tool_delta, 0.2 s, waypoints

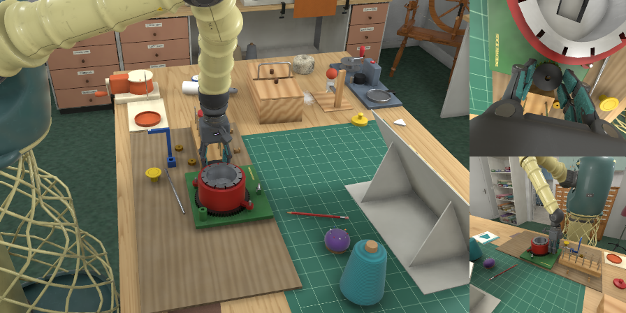R -54 839 1137, 0 100 -1, -98 0 -21, 51. Base. Camera 919, 0 58 81, 100 0 0

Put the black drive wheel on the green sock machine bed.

R500500505500500500487 B501500500
